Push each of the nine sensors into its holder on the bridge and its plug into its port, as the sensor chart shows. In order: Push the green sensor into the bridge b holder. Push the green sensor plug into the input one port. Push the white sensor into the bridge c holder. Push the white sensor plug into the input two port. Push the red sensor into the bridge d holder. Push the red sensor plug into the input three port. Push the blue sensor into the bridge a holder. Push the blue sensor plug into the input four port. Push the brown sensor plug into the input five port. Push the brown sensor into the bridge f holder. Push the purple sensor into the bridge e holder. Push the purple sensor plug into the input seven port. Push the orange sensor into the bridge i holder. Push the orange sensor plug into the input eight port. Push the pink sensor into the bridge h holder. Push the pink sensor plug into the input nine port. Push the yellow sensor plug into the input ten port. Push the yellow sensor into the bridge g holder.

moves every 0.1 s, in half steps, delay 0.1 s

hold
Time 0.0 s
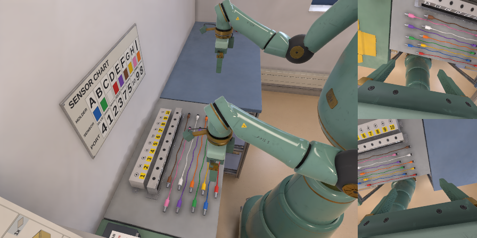C547 R536633454500600500524500597110e592593410 L519651340500600499523501597110e579599300

Le495500491
Le484500480
Le479498473
hold
hold
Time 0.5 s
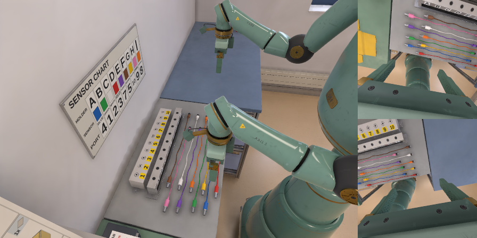C547 R536633454500600500524500597110e592593410 L519651340500600499523501597110e576598296

hold
R502498500 L502498500
B502499500
B505497500
B510494500
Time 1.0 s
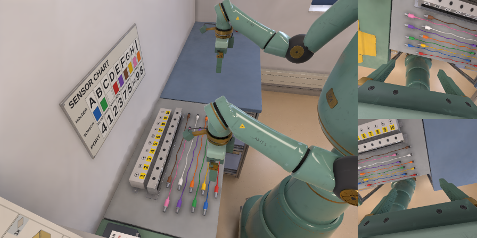C547 R535633454500600500524500597110e591593411 L518651340500600499523501597110e575598297

B516491500
B520489500
B523487500
B526486500
B528485500
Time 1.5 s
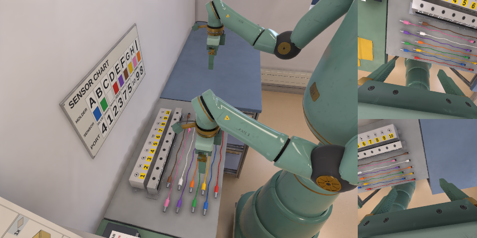C547 R526633463500600500524500597110e582593419 L509651349500600499523501597110e566598305

B528484500
B528484500
B527485500
B525486500
B522488500
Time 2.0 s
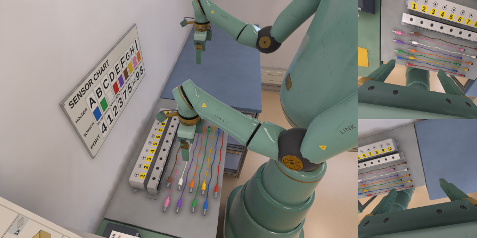C547 R514633474500600500524500597110e570593431 L497651360500600499523501597110e554598317

B518490500
B513493500
B508495500
hold
hold
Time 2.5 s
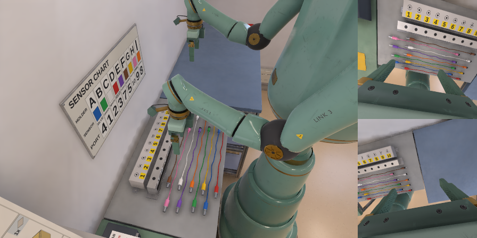C547 R509633479500600500524500597110e565593435 L492651365500600499523501597110e549598321

hold
hold
hold
L500500500
hold
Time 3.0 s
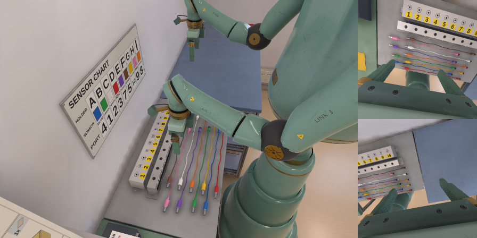C547 R509633479500600500524500597110e565593435 L492651365500600499523501597110e549598321

hold
hold
hold
R500500500 L500500500
R500508500e483502476 L500510500e500510500
R500524500e467510458 L500524500e500526500
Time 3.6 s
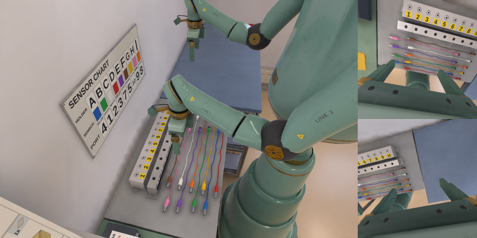C547 R509634479500600500524500597110e564593433 L492652365500600499523501597110e549599321

R500540498e463520455 L500540498e500540500
R500552498e467524460 L500550498e500544498
R500554500e474526469 L502552500e498544498
R502546500e480528479 L502546500e498542498
R502540500e484530484 L500542500e500542500
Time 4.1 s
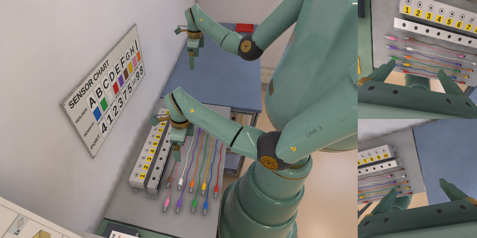C547 R509646479500600499524501597110e556599424 L492664365500600499523501597110e549610321

R502540500e484530484 L500540500e500542500
R500538498e484530486 L500540500e500544500
R500538500e484530486 L500538500e500542500
R500536500e482528486 L500534500e502544502
R500524500e480522485 L502522500e503540504
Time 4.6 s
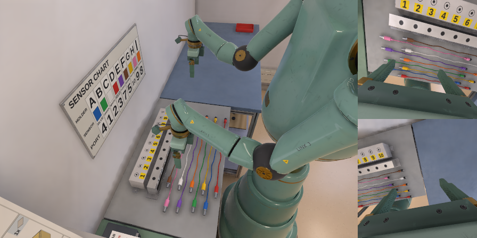C547 R509657479500600500524500597110e552607421 L492675365500600499523501597110e549621321

R500508498
L500500500
hold
hold
hold
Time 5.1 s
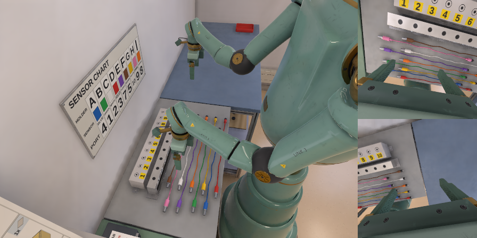C547 R509658479500600500524500597110e550608419 L492676365500600499523501597110e549624321

L502500498500502500500
L502500496500504500495
L503500494498506500500
L503498490496510498494
L503498488496512498500
L505498489496514498495
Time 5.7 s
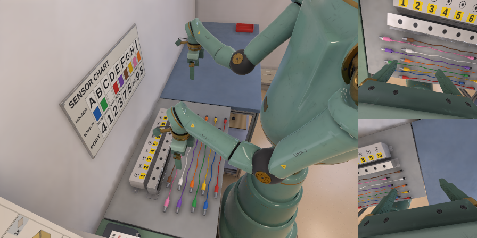C547 R509658479500600500524500597110e550608419 L493676363501600497529502596100e549624320

L506498485494518497500
L506496483494522497495
L506496483495524495500
L508496481493526495495
L509496479493528495500
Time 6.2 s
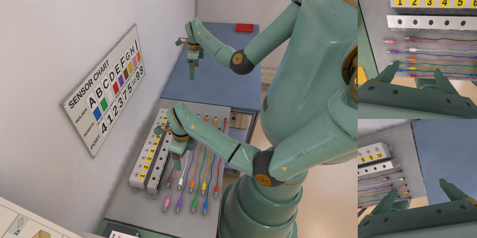C547 R509658479500600500524500597110e550608419 L494675359503600492546505589085e549624318

L509496477493528495495
L507494475491530495500
L509494475491532495495
L509496473491532495500
L510498471491532495495
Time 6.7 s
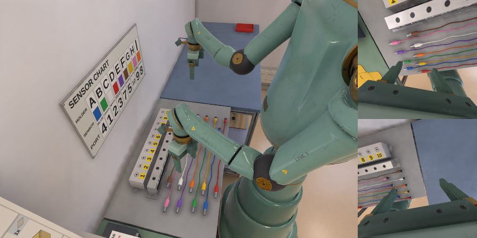C547 R509658479500600500524500597110e550608419 L496674353504599484569509572075e550625315

L507496473491534495500
L507494473491534495495
L507492475491534493500e496500479
L509494475491534493495
L507494475491534495500
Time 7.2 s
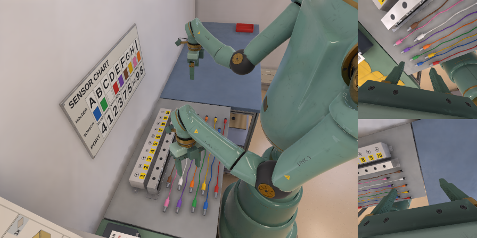C547 R509658479500600500524500597110e550608419 L498672346502597475588510546060e549625310

L507494473491534495495
L505496472491532495500
L505496474491532495495
L507496477491530495500
L507494479493528495494
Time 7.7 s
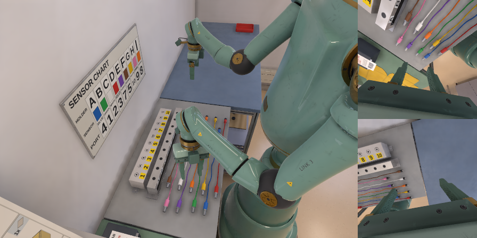C547 R509658479500600500524500597110e550608419 L500671339498594467598508516050e550625304

L507496479493528495500
L506496481493526495495
L504496480493524495500
L502496482494522497495
L504496484494520497500
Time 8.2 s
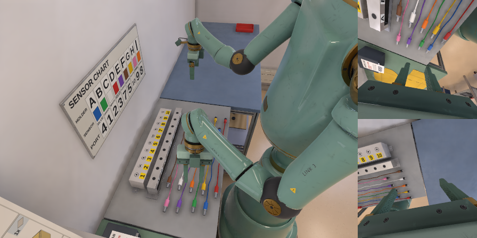C547 R509658479500600500524500597110e550608419 L501670334493592462600504492034e550625299

L504496486494518497495
L503498490496514498500
L503498490496510498495
L503498494498508498500
L500498496
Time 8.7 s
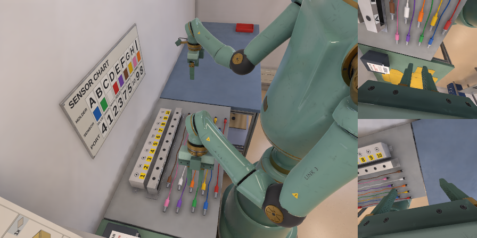C547 R509658479500600500524500597110e550608419 L502670332490591459598501478024e550624295

hold
hold
hold
hold
R502498502502498498500
R501498506504498498500
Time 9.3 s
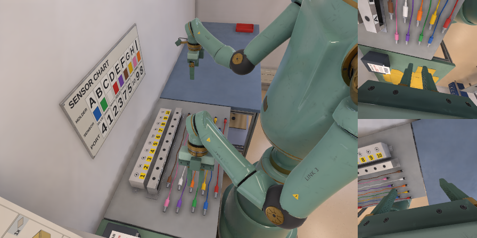C547 R509658479501600500523500597110e550608419 L502669331489591460597501477024e550624295

R501498510508496497500
R501498512513492495500
R498498516515490492500e510508503
R498496518519488492500
R497496522523486491500e517514508
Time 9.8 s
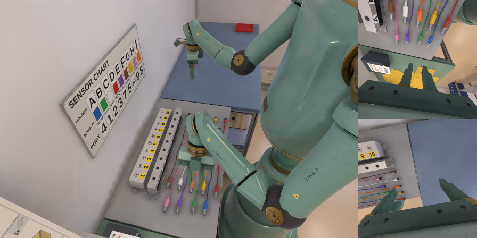C547 R509657483505599512516487598110e552610420 L502669331489591460597501477024e550624295

R495494524526482489500
R493494523528480487500e521518511
R489494521532476488500
R486494518534474488500e527522507
R480494514536470486500e531522510
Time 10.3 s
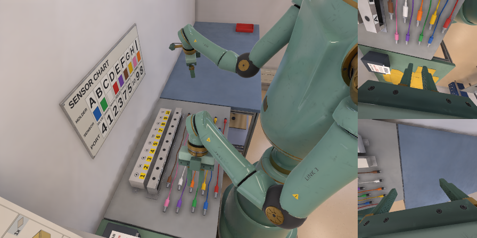C547 R506656489510591540494460592110e557614422 L502669331489591460597501477024e550624295

R477496507538466484500e535524512
R472498499540462485500e537524509
R467504486540458487500e541524507
R463510473540454487500e545524508
R460518461540446485500e549524508
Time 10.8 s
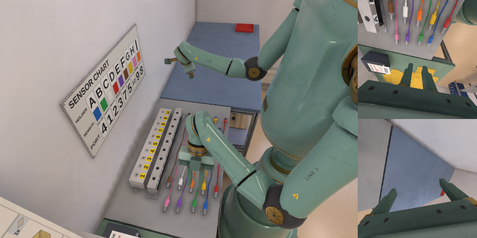C547 R498656487501569572458435563110e567620424 L502669331489591460597501477024e550624295

R457516458547432480500
R450502468553420476500
R444478483555418475500e556522519
R444460495557422475500e548516518
R445452491560426473500e544512517
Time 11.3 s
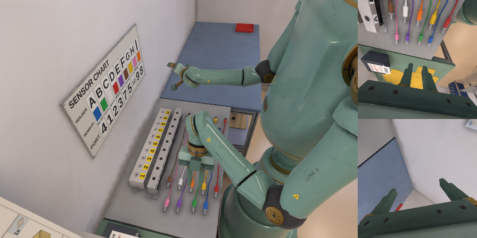C547 R485654480457534583425435488110e580626428 L502669331489591460597501477024e550624295

R444450477564426472500e542510519
R447452459568426472500e540508519
R450458444572426470500e538506521
R458468430576426471500e533504524
R467478421580426471500e531502526
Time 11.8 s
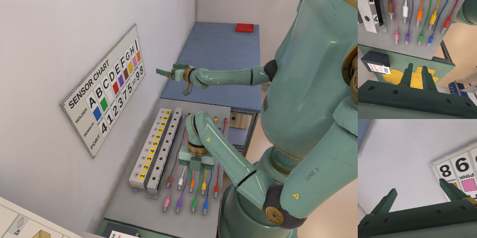C547 R471643468415508551448488415110e590628433 L502669331489591460597501477024e550624295

R479492411582426474500e529502526
R492506402586426476500e527500527
R505516394585424480500e523498529
R511520374581420484500e512496530
R513512346578410491500e494494530
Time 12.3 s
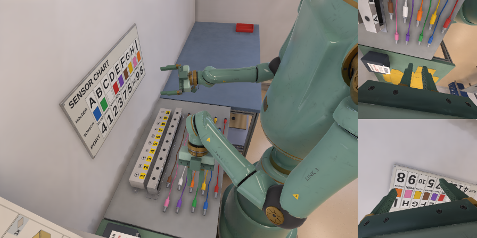C547 R469646439401511490515560422110e596628439 L502669331489591460597501477024e550624295

R516506321575404499500e471492527
R529502308570398506500e454488527
R549506315569394510500e443482525
R570516339569392512500
R585530379567396514500e439478525
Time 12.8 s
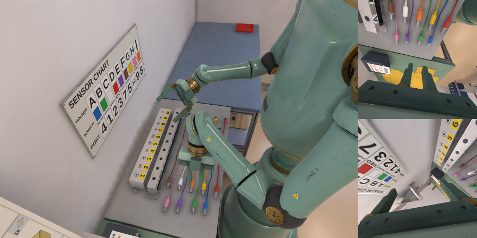C547 R480650391441536428546589507110e585624445 L502669331489591460597501477024e550624295

R597542417567396514500
R598546454565400514500e443474519
R596550488563404514500
R595550512561404509500
R591546529560406505500
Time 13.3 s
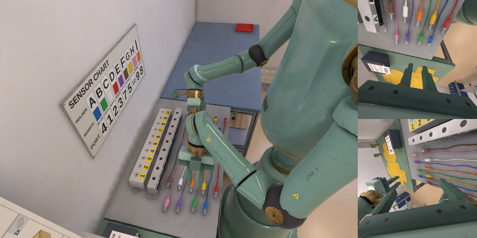C547 R505663380495573432501568573110e574619449 L502669331489591460597501477024e550624295

R582538542556412503500
R570532555552420500500
R559524566551426498500
R544516572549434498500e457470507
R529510576547440498500
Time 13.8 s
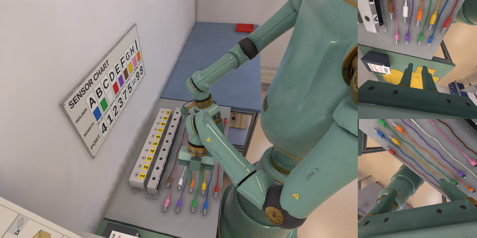C547 R526674396528595490437526573110e561611453 L502669331489591460597501477024e550624295

R517504579545444497500
R507498575541448497500
R501492571536454498500e473474505
R496488564532460498500
R493486558529466497500
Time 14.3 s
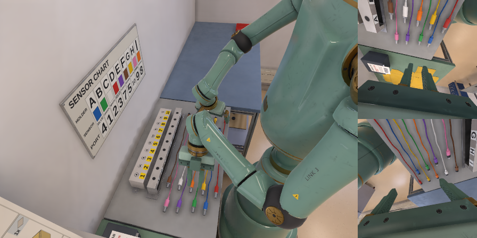C547 R529674416523590536411506544110e555605454 L502669331489591460597501477024e550624295

R492488549527470497500
R491488539522476499500
R492490529516482500500
R493490521512486499500
R496494516508492499500
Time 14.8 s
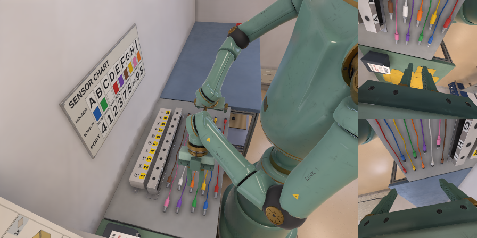C547 R527671426515582554404501527110e552603455 L502669331489591460597501477024e550624295

R497496508504496500500
hold
hold
hold
R500504498e490496499 L502504498e502506500
R500516498e478494501 L502516498e515522510
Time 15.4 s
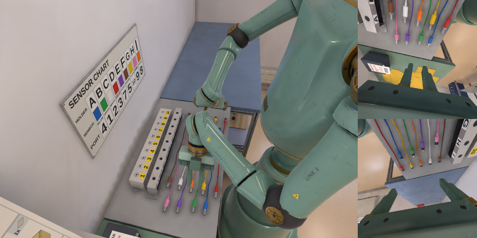C547 R526671427514581557403500524110e551601455 L502669331489591460597501477024e550624295

R500530500e471502503 L500532498e526544519
R500544500500500498500e472514501 L500546500e527554523
R502554500e476524497 L502554500e526556521
R500552500e480528498 L502552500e524554521
R500546500e482526500 L500546500e522552521
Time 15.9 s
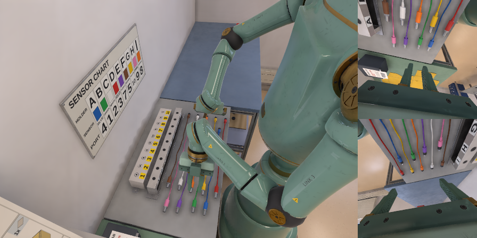C547 R526682427514581557403500524110e545606455 L502681331490591460597501477024e557637300

R500542500e482526500 L500542500e521550523
R502540500e482526500 L502540500e521548523
R502538500e482524500 L502538500e521548525
R500536500e478520499 L500538500e527548529
R500528498e474514501 L500528500e530548538
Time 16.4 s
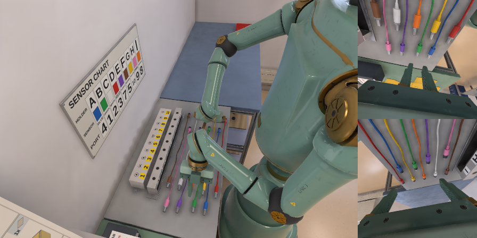C547 R526693427514581557403500524110e539612455 L502692331490591460597501477024e563650307

R500514498e478500499 L500514500e528530538
hold
R500498500
hold
hold
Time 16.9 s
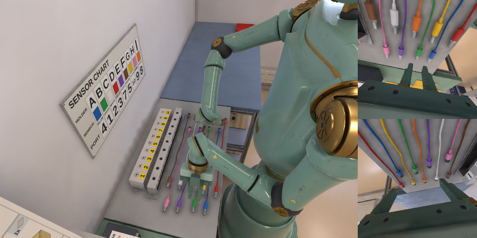C547 R526696427514581557403500524110e537612454 L502694331489591460597501477024e566654311

hold
Le490500485
Le470498462
L500500500e458494451
L500500500500500500500e450490448
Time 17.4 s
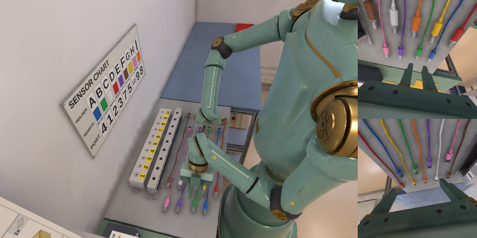C547 R526696427514581557403501524110e537612454 L502695331489591459597501477024e561654305

Le446486447
Le440480448
L500498500e434474450
Le425466451
L500500500e419458454
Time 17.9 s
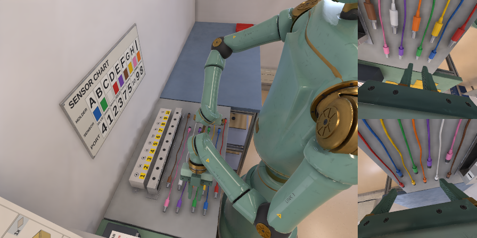C547 R526696427514581557403501524110e537613454 L502694331488590459597502477024e545648292

Le414448459
Le415442468
Le416438478
Le421436486
Le426434497
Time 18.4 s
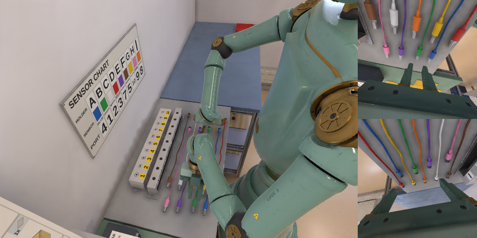C547 R526696427514581557403501524110e537613454 L502695331488590459597502477024e524633284

Le429432503
Le434432512
Le454450513
L500498500
hold
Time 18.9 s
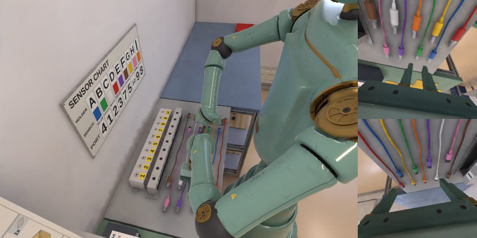C547 R526696427514581557403501524110e537612454 L502695331489591459597502477024e511620286

hold
hold
hold
R500498500 L500498500
Re494498503 Le494502499
Re489502505 Le490506499
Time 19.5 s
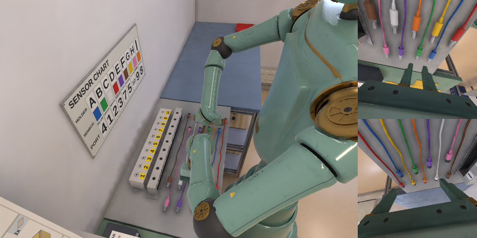C547 R526696427514581557403501524110e536612454 L502694331489591459597501477024e510620285

Re489506509 L500498500e488512497
R500498500e487506510 Le486514496
Re485508510 Le484516496
Re483508510 Le482516498
Re483508510 Le480518498
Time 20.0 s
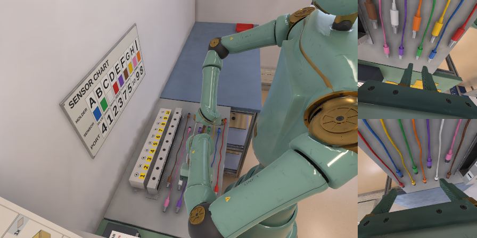C547 R526696427514581557403500524110e532614457 L502694331489591460597501477024e506624284

Re481508510 Le478518497
Re481510510 Le476518499
Re481510510 Le476516501
Re481508508 Le476514501
Re481506506 Le477514503
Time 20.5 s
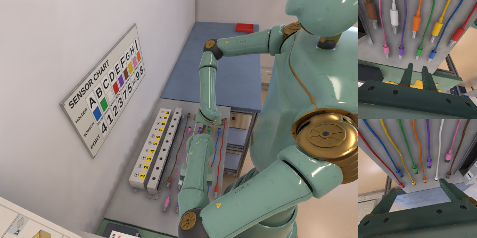C547 R526696427514581557403500523110e527617459 L502694331489591460597502477024e501628283

Re483506504 L502500500e477512503
Re485506504 Le479510504
Re488506503 Le483508504
R502502500e490504503 Le486506502
L500502500
